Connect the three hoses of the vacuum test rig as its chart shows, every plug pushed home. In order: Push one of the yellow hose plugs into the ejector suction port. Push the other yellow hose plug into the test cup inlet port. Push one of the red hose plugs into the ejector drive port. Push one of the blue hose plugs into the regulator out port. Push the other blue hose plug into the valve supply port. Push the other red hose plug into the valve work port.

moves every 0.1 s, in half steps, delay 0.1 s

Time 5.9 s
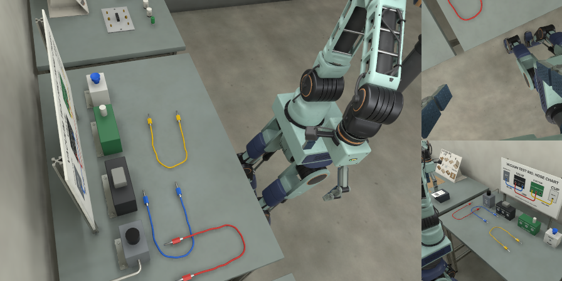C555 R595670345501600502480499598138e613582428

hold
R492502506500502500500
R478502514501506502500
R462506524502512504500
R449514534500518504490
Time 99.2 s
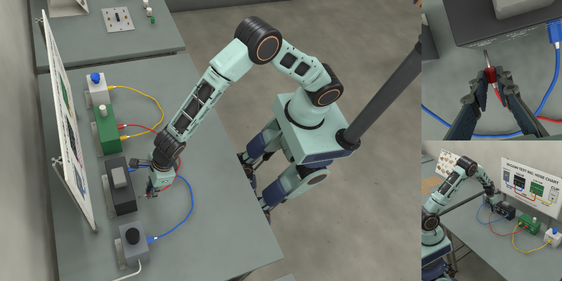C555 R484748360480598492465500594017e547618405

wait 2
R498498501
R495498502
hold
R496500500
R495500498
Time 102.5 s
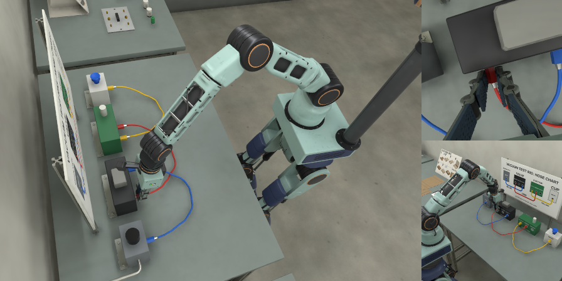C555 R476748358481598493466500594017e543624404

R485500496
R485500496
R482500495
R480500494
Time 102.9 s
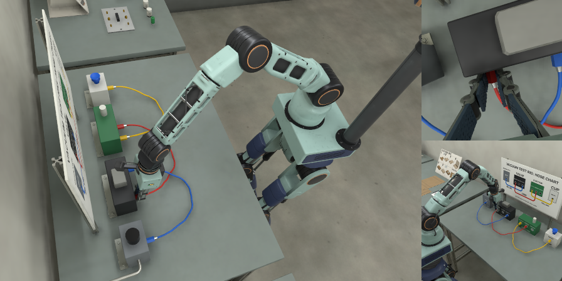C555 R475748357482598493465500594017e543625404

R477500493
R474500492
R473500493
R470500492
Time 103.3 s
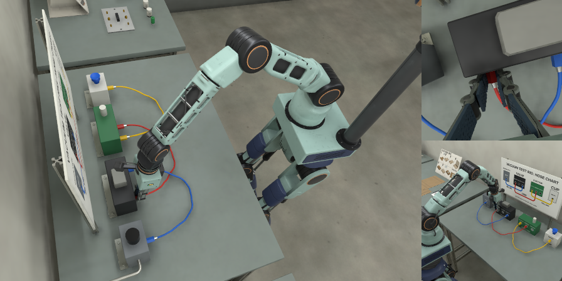C555 R475748357483598493465500594017e542626404

R469500490
R497504499500500500500
R496502500499500503500
hold
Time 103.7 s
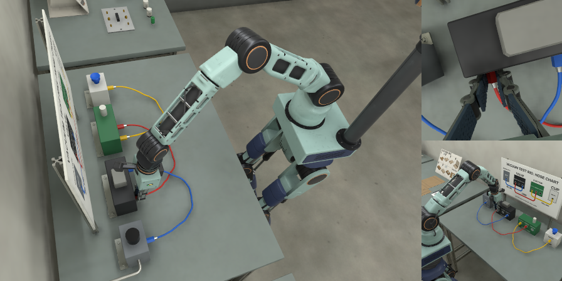C555 R475748357483598493465500594016e542626404

hold
hold
hold
R496500500497500503500
R498500501
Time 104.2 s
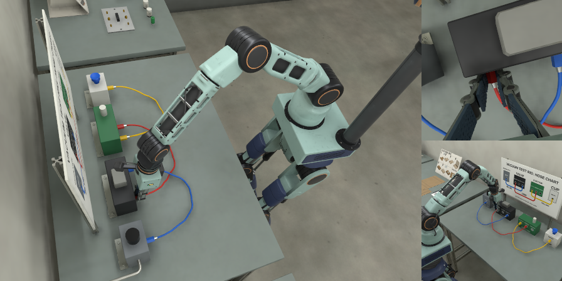C555 R475748357482598493465500594017e543625404

hold
R501500502
hold
R503500503
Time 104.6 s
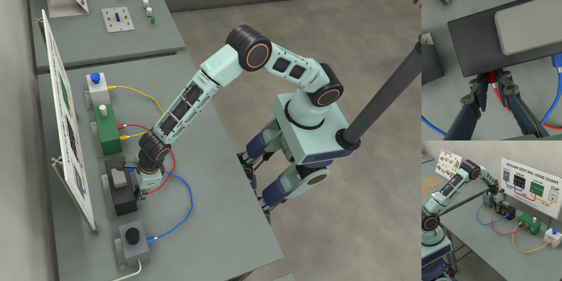C555 R475748358481598492465501594017e543625404

hold
R506498504
hold
hold
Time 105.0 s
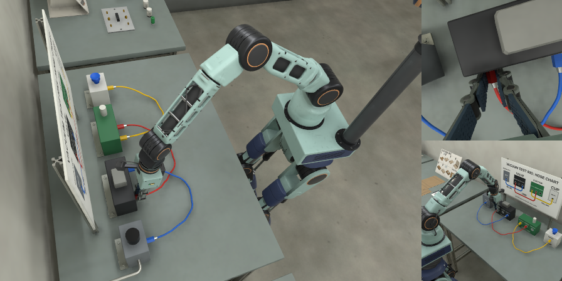C555 R475748358481598492465501594017e543624405

R503498503
R501498502502502499522
hold
R501498502501500502500
R500500500
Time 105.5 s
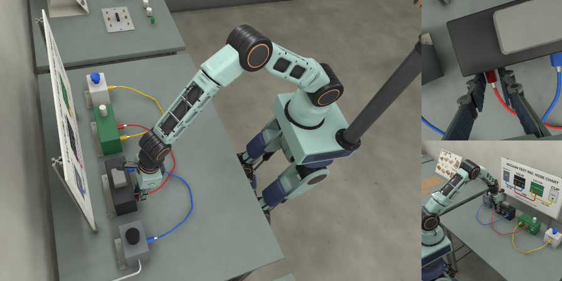C555 R475748358481598493466500594030e543624404

R499500498500500500500
hold
R500498500
R503484501
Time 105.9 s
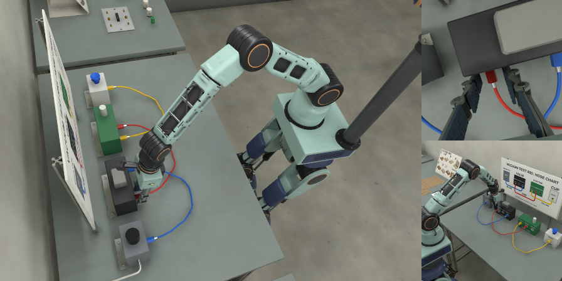C555 R475747358481598493465500594039e543624404

R508466503
R510452502
R508450503
R503466503
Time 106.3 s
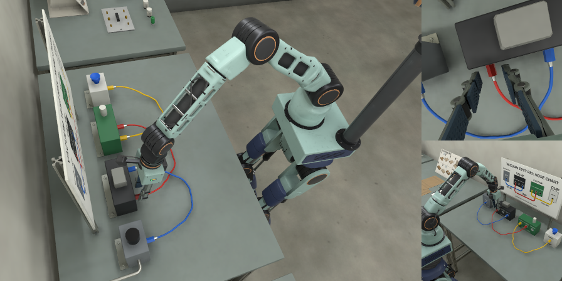C555 R477738358480598492465500594039e547618406

hold
hold
hold
R509488500
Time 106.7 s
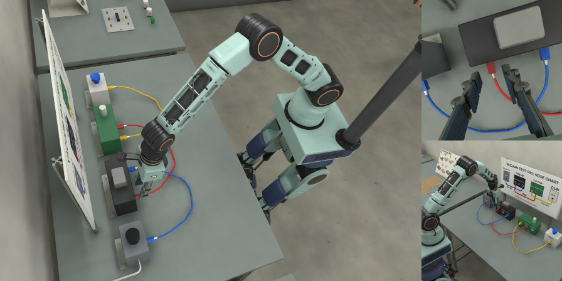C555 R477737358481598493465500594039e548617406

R517476503
R529460506
R537452509500500500518
R546446510501500497500
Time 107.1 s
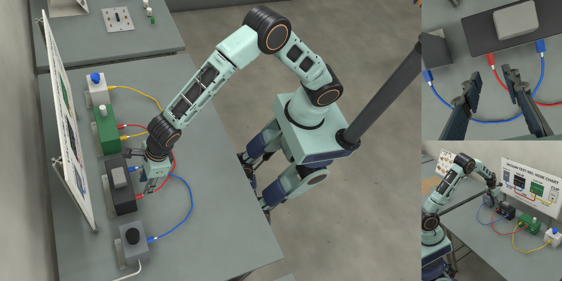C555 R483729360480598492465500594041e554610408

R555446510500500496536
R562446505502500495500
R569448497502500495533
R573452487502500495500
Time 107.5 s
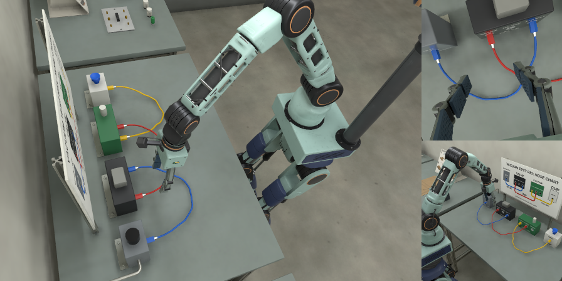C555 R494718361483598493465501594080e562602411

R577454481504500494533
R573462478504500494500
R565470479502500495529
R549480482
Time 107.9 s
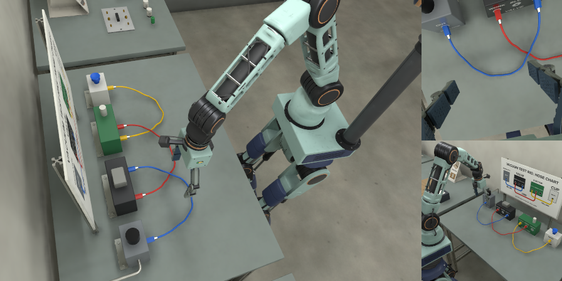C555 R510709357485599495465500594119e573594412

R534488487501500497500
R518494492
hold
hold
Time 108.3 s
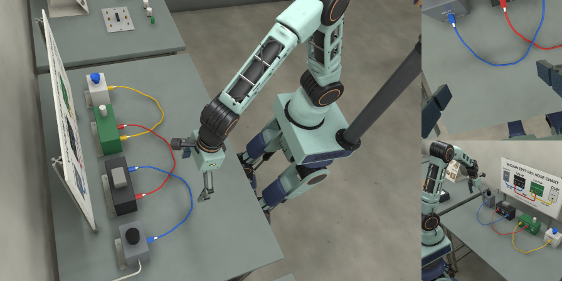C555 R517707354487599495465500594138e578591411

hold
hold
hold
hold
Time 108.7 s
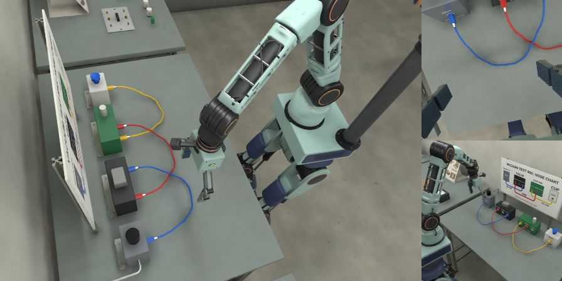C555 R516707354487599495465500594138e578592411

hold
hold
hold
hold
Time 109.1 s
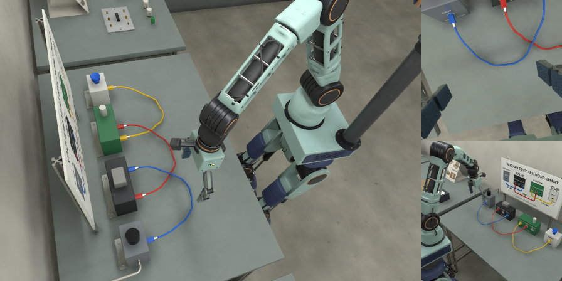C555 R516707354487599495465500594138e578592411

done
